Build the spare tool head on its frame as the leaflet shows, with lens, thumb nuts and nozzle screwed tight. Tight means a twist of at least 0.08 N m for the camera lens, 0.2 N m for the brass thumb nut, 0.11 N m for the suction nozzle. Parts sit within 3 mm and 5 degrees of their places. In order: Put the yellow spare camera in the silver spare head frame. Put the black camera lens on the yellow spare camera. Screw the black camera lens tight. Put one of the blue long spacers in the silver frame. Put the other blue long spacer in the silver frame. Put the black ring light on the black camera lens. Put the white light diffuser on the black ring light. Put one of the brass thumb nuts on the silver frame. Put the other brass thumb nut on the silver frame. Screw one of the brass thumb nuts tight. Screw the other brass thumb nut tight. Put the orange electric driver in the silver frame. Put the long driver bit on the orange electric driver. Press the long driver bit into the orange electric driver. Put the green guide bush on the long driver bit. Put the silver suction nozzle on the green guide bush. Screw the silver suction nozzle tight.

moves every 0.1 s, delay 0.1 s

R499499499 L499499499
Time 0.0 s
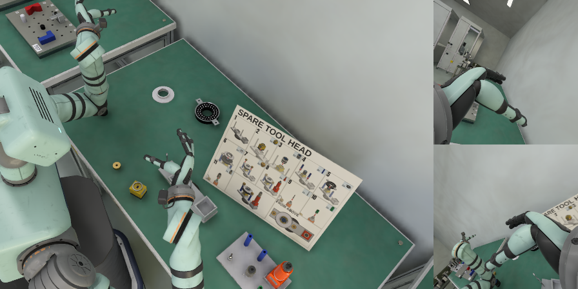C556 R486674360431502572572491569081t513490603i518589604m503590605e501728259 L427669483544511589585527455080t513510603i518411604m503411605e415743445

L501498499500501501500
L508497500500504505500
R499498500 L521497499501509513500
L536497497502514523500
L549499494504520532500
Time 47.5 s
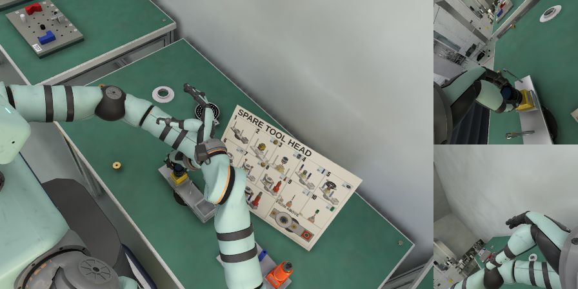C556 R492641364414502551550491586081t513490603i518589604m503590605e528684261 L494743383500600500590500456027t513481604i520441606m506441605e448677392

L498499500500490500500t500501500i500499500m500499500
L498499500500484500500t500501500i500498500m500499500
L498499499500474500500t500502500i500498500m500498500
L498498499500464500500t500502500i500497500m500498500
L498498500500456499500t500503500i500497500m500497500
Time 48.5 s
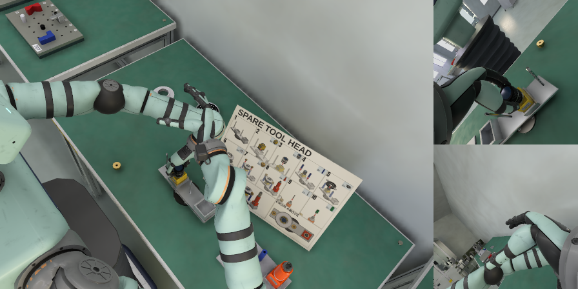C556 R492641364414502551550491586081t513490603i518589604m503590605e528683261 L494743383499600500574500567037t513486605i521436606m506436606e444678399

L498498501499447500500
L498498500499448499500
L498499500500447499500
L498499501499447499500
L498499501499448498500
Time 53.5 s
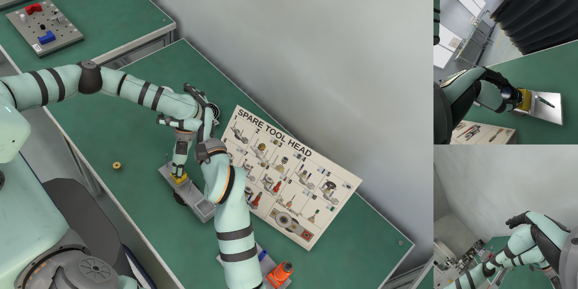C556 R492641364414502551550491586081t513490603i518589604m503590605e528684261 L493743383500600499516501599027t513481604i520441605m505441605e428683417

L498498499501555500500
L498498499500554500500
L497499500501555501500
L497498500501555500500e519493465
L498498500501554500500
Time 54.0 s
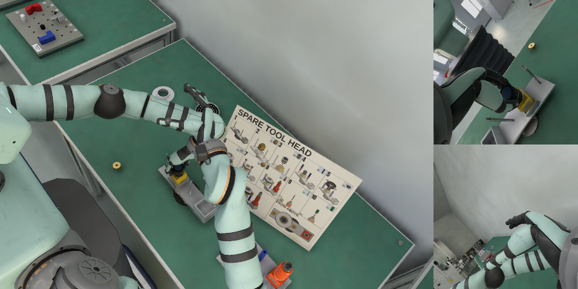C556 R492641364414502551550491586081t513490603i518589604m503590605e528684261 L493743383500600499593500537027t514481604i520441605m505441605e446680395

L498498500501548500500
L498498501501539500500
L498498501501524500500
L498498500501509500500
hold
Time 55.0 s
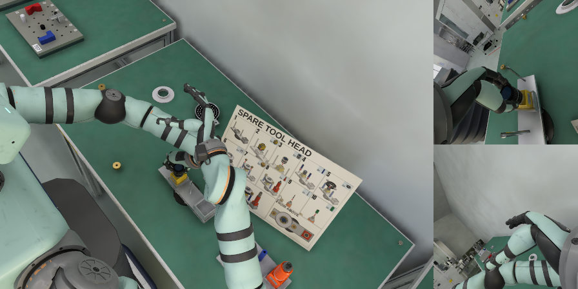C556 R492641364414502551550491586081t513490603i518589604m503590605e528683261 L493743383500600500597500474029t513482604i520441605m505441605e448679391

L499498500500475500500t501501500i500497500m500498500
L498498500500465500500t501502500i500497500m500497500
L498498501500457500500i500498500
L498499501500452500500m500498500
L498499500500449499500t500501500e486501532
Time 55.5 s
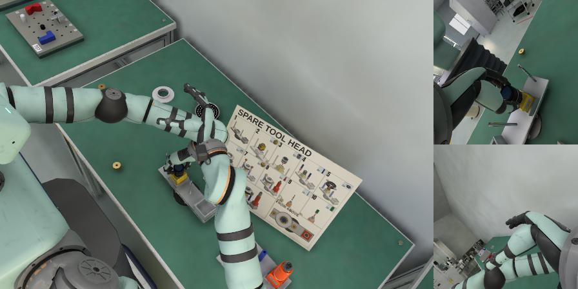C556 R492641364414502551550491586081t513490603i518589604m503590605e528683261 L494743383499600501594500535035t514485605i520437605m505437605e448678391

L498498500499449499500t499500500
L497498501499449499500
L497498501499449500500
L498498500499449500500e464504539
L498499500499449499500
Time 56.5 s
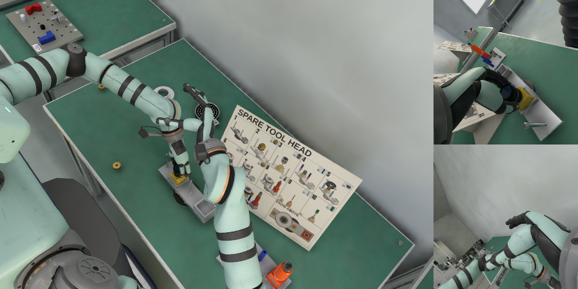C556 R492641364414502551550491586081t513490603i518589604m503590605e528684261 L493743384499600501433498574035t513485605i520437605m505437605e417677427

L497498497499458499500e486514503
L498499498500457499500
L499498499501452498500
L499497499501449498500
L499498499501448499500
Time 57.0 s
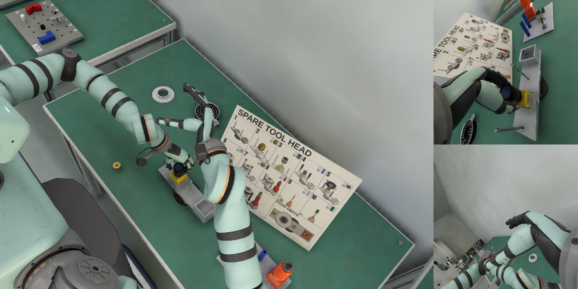C556 R492641364414502551550491586081t513490603i518589604m503590605e528684261 L493743383499600499400499497035t513485605i520437605m505437605e411683428

L500498499501448499500
L500498499502449499500
L499498499502449500500e524527462
L498499499502449501500
L498498498502454501500
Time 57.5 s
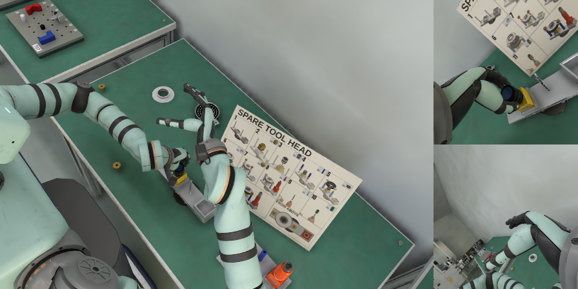C556 R492641364414502551550491586081t513490603i518589604m503590605e528684261 L493743383500600499447499415035t513485605i520437605m505437605e420698413

L500497497502463500500e508533445
L499498498502475500500e498535443
hold
L496500500501498500500
L498499501501500500500
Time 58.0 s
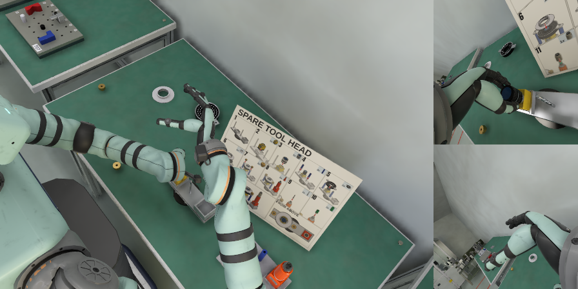C556 R492641363414502551550491586081t513490603i518589604m503590605e528684261 L493742383500600500493500400035t513485605i520437605m505437605e424714389

hold
hold
Lt500495500i500505500m500505500
L498498499
Lt500495500m500505500
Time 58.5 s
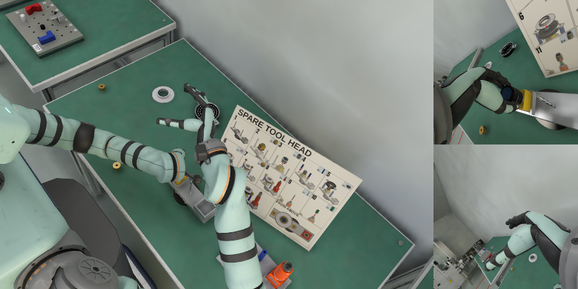C556 R492641364414502551550491586081t513490603i518589604m503590605e528684261 L493743383500600500493500400032t513483605i520439605m505439605e424714388

Lt500499500i500499500m500501500
Lt500495499i499501500m500502499
Lt500491498i499504499m500504498
Lt501488497i499505499m500506498
hold
L499498500500506500500i500505499
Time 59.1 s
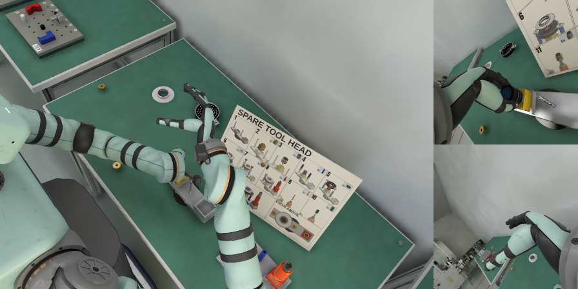C556 R492641364414502551550491586081t513490603i518589604m503590605e528684261 L493743383500600500493500400028t513481604i520440605m505440605e424714388

L499498500500517500500m500506498
L499498501500530500500
L498498501499542500500t500489498
L498498501499549500500
L499498501499553500500
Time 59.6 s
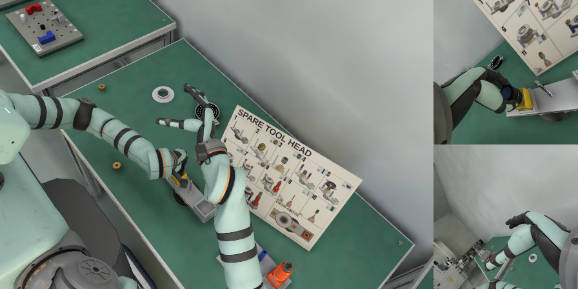C556 R492641364414502551550491586081t513490603i518589604m503590605e528684261 L493743383500600501453501412028t513481604i520440605m505441605e422704406

L499498500499555500500
L499498500499555500500
L499499500499555500500e486466528
L499499500499555500500
L498499499498554501500
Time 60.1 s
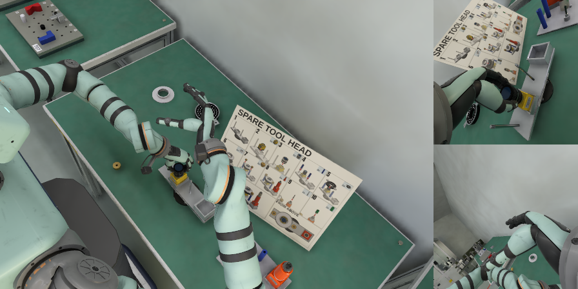C556 R492641364414502551550491586081t513490603i518589604m503590605e528684261 L493743383499600501400500494028t512481604i520441605m505441605e411687426

L499499500498550500500
L500499501499548500500e512488497
L500499501500550500500
L499498499498554500500
L499498499498555500500
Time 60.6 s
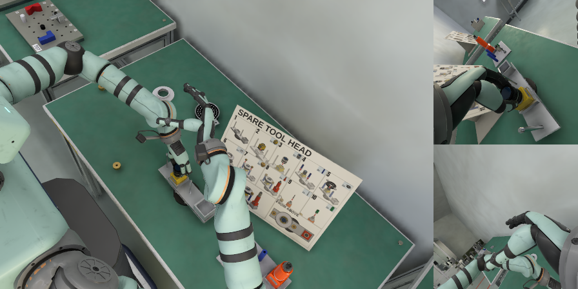C556 R492641364414502551550491586081t513490603i518589604m503590605e528684261 L493743383499600502438498578028t513481604i521440605m505440605e416677427

L499499499499555500500
L498498498499555500500
L498498498500555500500
L498499499501555500500
L498499499501555501500
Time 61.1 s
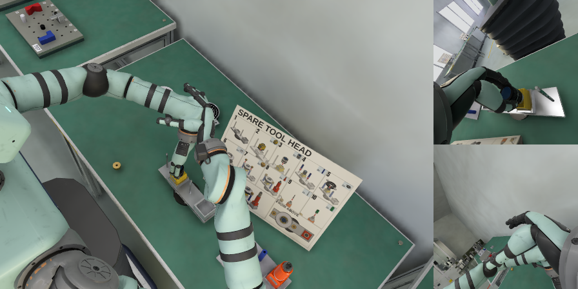C556 R492641364414502551550491586081t513490603i518589604m503590605e528684261 L493743383501600499535500594028t512481604i521440605m505440605e435681411

L498498499501555501500
L497498499501555500500t502489498i499505499m500506499
L497498500501555500500e513496473
L497498500501552500500
L498498500501544500500
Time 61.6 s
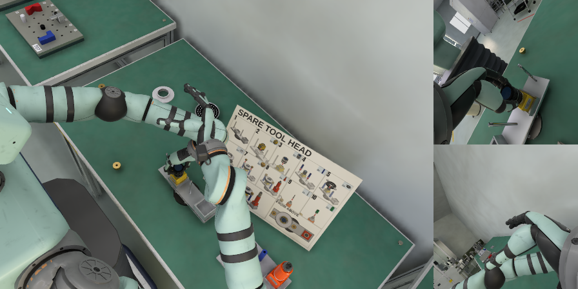C556 R492641364414502551550491586081t513490603i518589604m503590605e528684261 L493743383500600499598500518028t513481605i520441605m505441605e448678391

L498499500501532500500
L498499500501516500500
hold
L498498500500501501500
hold
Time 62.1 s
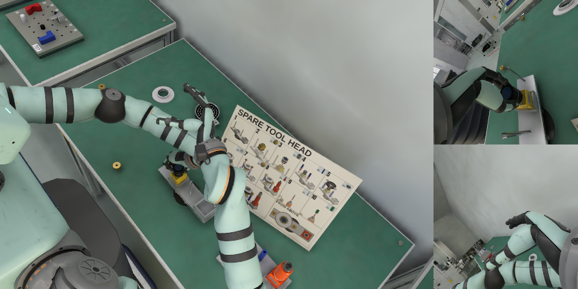C556 R492641364414502551550491586081t513490603i518589604m503590605e528684261 L493743383500600500595500470028t514481605i520441605m505441605e448679391

L498499500500500500500
hold
hold
L498498501500498500500t500493499i499503500m500503499
L498498500500496500500t500498500i500501500m500501500
L499498500500491500500t500501500i500499500m500499500
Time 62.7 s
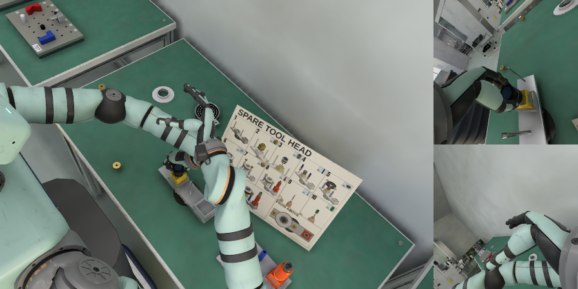C556 R492641364414502551550491586081t513490603i518589604m503590605e528684261 L493743383499600500596501470028t513481605i520441605m505441605e448679391

L499498500500484500500t500501500i500498500m500498500
L498499500500474499500t501502500i500497500m500498500
L498499500500465499500t501502500i500497500m500497500
L498498501500457500500t501502500i500498500
L498498501500452500500m500498500
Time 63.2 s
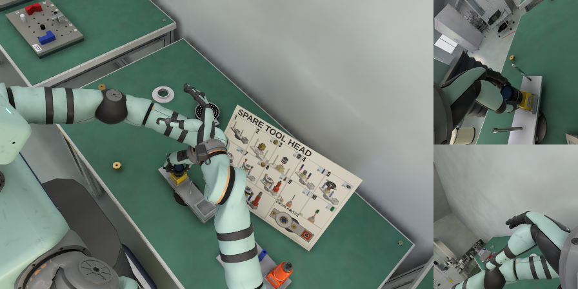C556 R492641364414502551550491586081t513490603i518589604m503590605e528684261 L493743383500600500600500509033t513484605i520438605m505438606e449678390

L498499500499450500500t499501500
L498498500499449499500t499500500e480502539
L498498500500449499500e471508542
L498498501500449500500
L498498501499449499500
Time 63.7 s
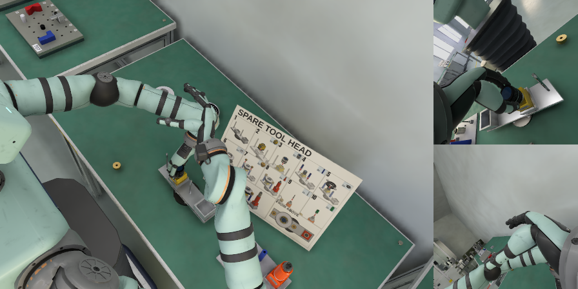C556 R492641364414502551550491586081t513490603i518589604m503590605e528683261 L494743383500600501551499586036t513485605i520437605m505436606e439680407

L498498500499449499500
L498499500499449499500
L498499500499449499500
L498499500500448499500
L498498500500449499500
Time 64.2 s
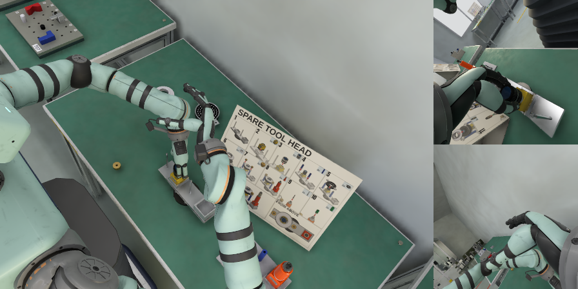C556 R492641364414502551550491586081t513490603i518589604m503590605e528684261 L493743383499600501457499590036t513485605i520437605m505436606e418683424

L497498499500451498500
L497498498500452498500
L498498497500451499500
L500498499500449498500
L500497500501448498500
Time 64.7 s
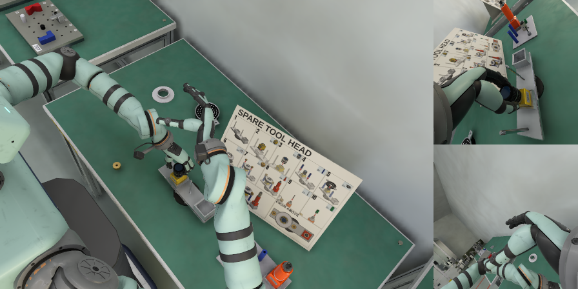C556 R492641364414502551550491586081t513490603i518589604m503590605e528684261 L493743383498600500402498518036t513485605i520436605m505436606e410684428

L499497500501449499500
L500498499502449499500
L500498498502449499500
L499497498502448500500
L498498499502449500500e519531447
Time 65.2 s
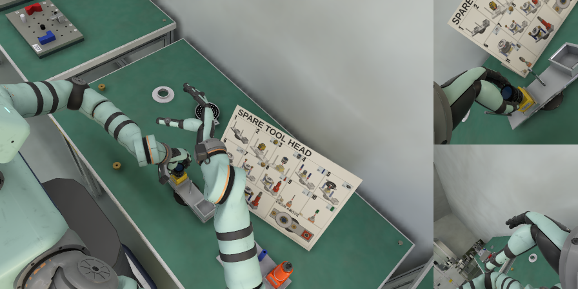C556 R492641364414502551550491586081t513490603i518589604m503590605e528684261 L493743383500600498430499429036t513485605i520436605m505436606e417700413

L499498499502457500500
L500497499502467500500e507528441
L498498499502481500500
hold
hold
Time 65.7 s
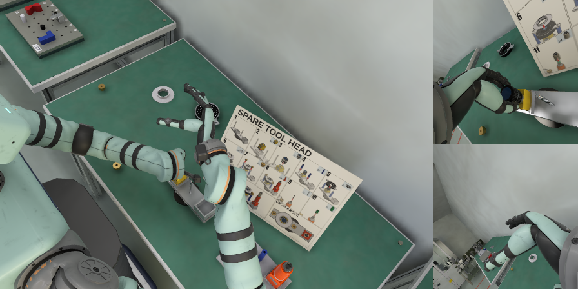C556 R492641364414502551550491586081t513490603i518589604m503590605e528684261 L493743383500600499492499400036t513485605i520437605m505436606e423715386

hold
Lt500497500i500502500m500503500
Lt500494500i500505500m500506500
hold
Lt500497500i500505500m500506500
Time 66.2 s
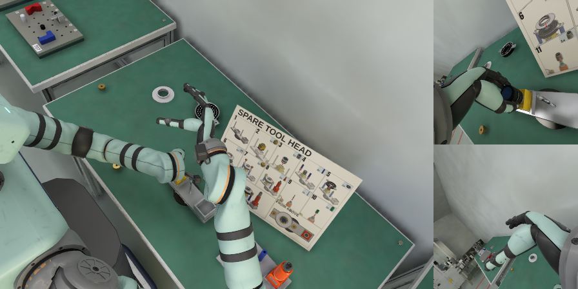C556 R492641364414502551550491586081t513490603i518589604m503590605e528684261 L493743383500600500493500400032t513483605i520438605m505439606e423715386

Lt500497499i500501500m500502499
Lt500493498i499503499m500503498
Lt501488497i499504499m500505498
Lt501488497i499505499
L499498500500501500500
L499498500500510500500t501489498m500506498e498496516
L499498501500522500500i499506499
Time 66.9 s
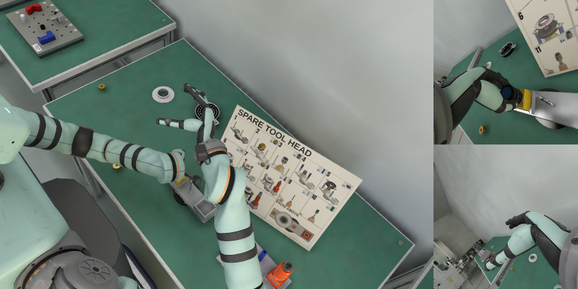C556 R492641364414502551550491586081t513490603i518589604m503590605e528684261 L493743383500600500492500400028t513481604i520440605m506441605e423715386

L499498502500535500500
L499499501500545500500
L498499501499551500500
L499498501499554500500
L499499500499555500500
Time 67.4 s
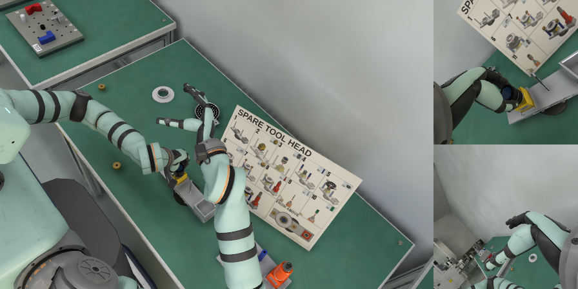C556 R492641364414502551550491586081t513490603i518589604m503590605e529684261 L493743383500600501431501428027t513481604i520441605m506441605e418702412

L499499500499555501500
L499499500499555501500
L498499499498554500500
L498499500498552500500
L499499501499550500500
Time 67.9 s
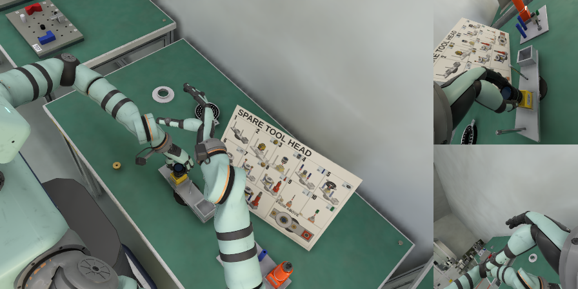C556 R492641364414502551550491586081t513490603i518589604m503590605e528684261 L493743383499600501403499523027t513481604i520441605m506441605e410685428

L500499501499551500500
L500499500499553500500
L499499499498554500500
L498498499498555501500
L498498499499555501500
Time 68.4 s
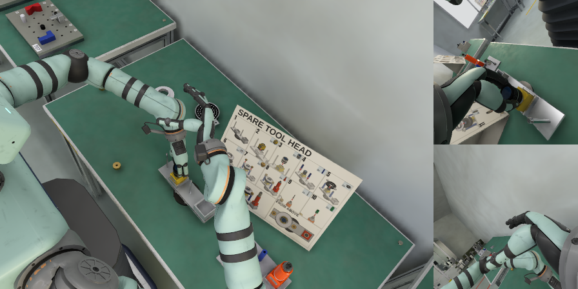C556 R492641364414502551550491586081t513490603i518589604m503590605e529684261 L493743383500600500465500594027t514481604i520440605m506441605e420681424

L499499498500555500500
L499499498500555500500
L498498499501555500500
L497498499501555500500t499489498
L497499500501555500500
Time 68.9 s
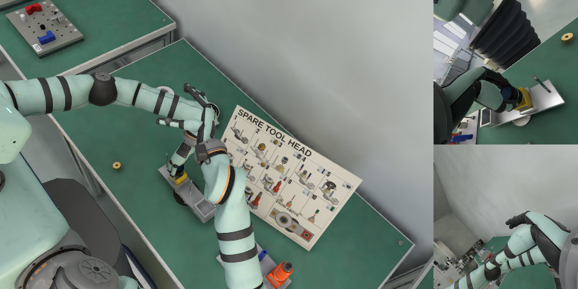C556 R492641364414502551550491586081t513490603i518589604m503590605e529684261 L493743383500600499562500578027t513481604i520440605m506441605e441680404

L498499500501555500500
L498498500501554501500e512494475
L497498500501548501500
L498498500501539500500
L498499500501524500500
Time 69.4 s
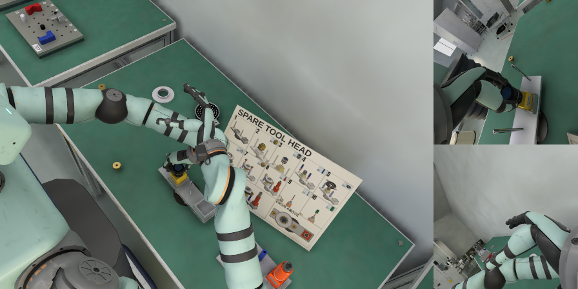C556 R492641364414502551550491586081t513490603i518589604m503590605e529684261 L493743383500600499600500491027t512481605i520441605m506441605e449678390

L498499500501509500500
L498498500500502500500
hold
Lt501489498i500504499m499504499
L498498500500498500500t500495499i500502499m500502499
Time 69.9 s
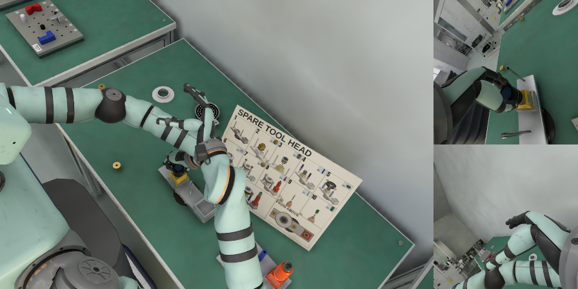C556 R492641364414502551550491586081t513490603i518589604m503590605e529684261 L493743383500600500595500469027t512481605i520441605m506441605e448679391

L498498500500497500500t500501500i500499500m501500500
L498498500500493500500m501499500
L499498500500487500500t500502500i500498500m500498500
L499499500500477500500t500502500i500498500m500498500
L498499500500468500500t500503500i500497500m500497500
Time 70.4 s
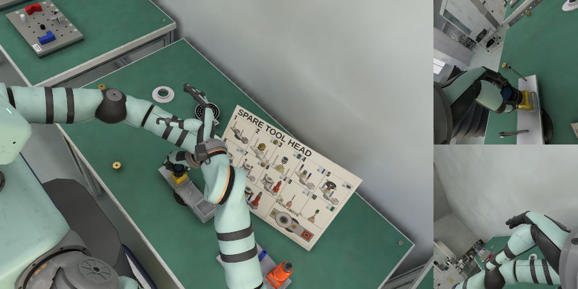C556 R492641364414502551550491586081t513490603i518589604m503590605e529684261 L493743383499600500598501480031t512483605i520439605m506439605e449678390

L498498501500459500500m500498500
L498498501500453499500t501501500
L498499500500450499500
L498498500500449500500
L498498501499449500500
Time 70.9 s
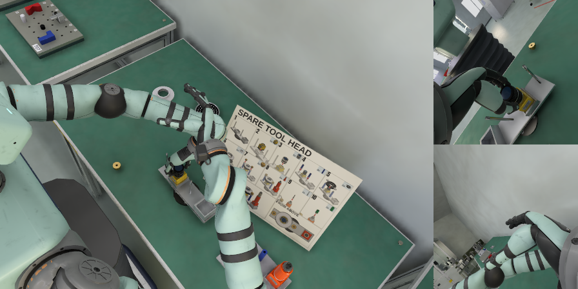C556 R492641364414502551550491586081t513490603i518589604m503590605e529684261 L494743383500600500583500556036t512485605i520437605m506437605e446679397

L498498501499449499500
L498498501499449499500
L498498500499449499500
L498499500499448499500
L498499500499449499500
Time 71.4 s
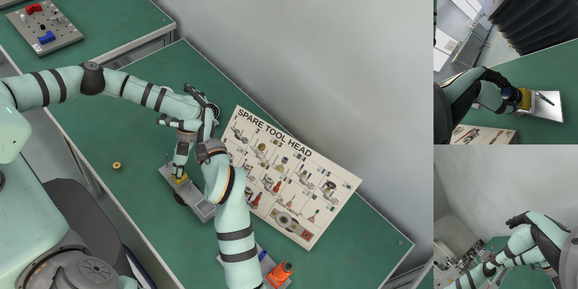C556 R492641364414502551550491586081t513490603i518589604m503590605e529684261 L494743383499600501501499600036t512485605i520436605m506437605e427682418

L497498500500449499500
L497499500500449499500
L498499499499450499500e483492512
L498498497499452499500e483514502
L498498498500451499500
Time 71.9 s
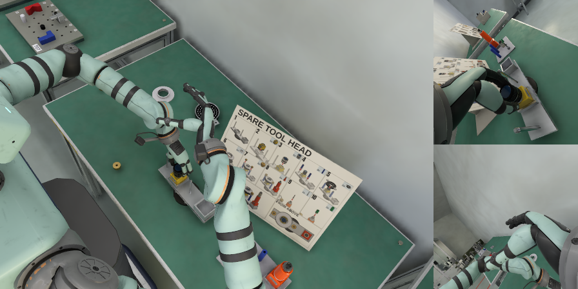C556 R492641364414502551550491586081t513490603i518589604m503590605e529684261 L493743384499600500418499557036t512485605i520436605m506437605e413679429

L499498499501449498500
L500497499501449498500
L500497500501449498500
L499498499502448499500
L499498499502448500500
